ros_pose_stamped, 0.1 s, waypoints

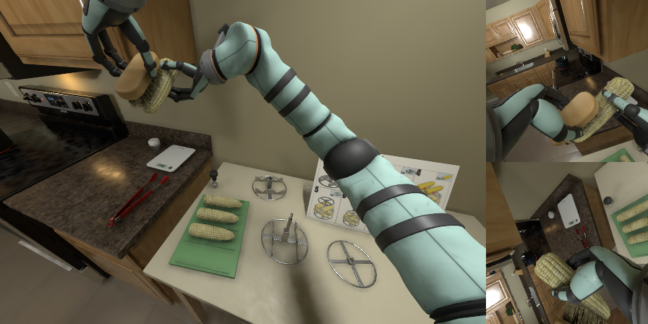R 547 139 1378, 11 98 19, 34 15 -93, 33, tips 13 15 104, 18 60 105, 5 61 104. L 461 152 1403, 43 -7 -90, -22 -98 -3, 37, tips 12 -13 105, 19 -62 105, 3 -63 105. Base. Camera 121 -7 1446, 80 -7 -60, -8 -100 1
right_pose: {position: {x: 0.5474, y: 0.1393, z: 1.3775}, orientation: {x: -0.632, y: -0.069, z: -0.166, w: 0.754}}
right_gripper: {position: 0.0330}
right_thumb: {thumb_x: 0.0130, thumb_y: 0.0151, thumb_z: 0.1042}
right_index: {index_x: 0.0183, index_y: 0.0600, index_z: 0.1051}
right_middle: {middle_x: 0.0048, middle_y: 0.0614, middle_z: 0.1042}
left_pose: {position: {x: 0.4613, y: 0.1517, z: 1.4025}, orientation: {x: 0.968, y: -0.110, z: 0.225, w: 0.010}}
left_gripper: {position: 0.0373}
left_thumb: {thumb_x: 0.0115, thumb_y: -0.0126, thumb_z: 0.1046}
left_index: {index_x: 0.0186, index_y: -0.0620, index_z: 0.1052}
left_middle: {middle_x: 0.0026, middle_y: -0.0631, middle_z: 0.1051}
base: {forward: 0.0000, left: 0.0000, turn_left: 0.000}

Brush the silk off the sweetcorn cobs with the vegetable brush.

right_pose: {position: {x: 0.5469, y: 0.1395, z: 1.3781}, orientation: {x: -0.633, y: -0.068, z: -0.165, w: 0.754}}
right_gripper: {position: 0.0187}
right_thumb: {thumb_x: 0.0186, thumb_y: 0.0554, thumb_z: 0.0869}
right_index: {index_x: 0.0166, index_y: 0.0334, index_z: 0.0943}
right_middle: {middle_x: 0.0046, middle_y: 0.0448, middle_z: 0.0979}
left_pose: {position: {x: 0.4606, y: 0.1517, z: 1.4027}, orientation: {x: 0.968, y: -0.110, z: 0.227, w: 0.009}}
left_gripper: {position: 0.0226}
left_thumb: {thumb_x: 0.0152, thumb_y: -0.0427, thumb_z: 0.0966}
left_index: {index_x: 0.0171, index_y: -0.0434, index_z: 0.1001}
left_middle: {middle_x: 0.0035, middle_y: -0.0540, middle_z: 0.1022}
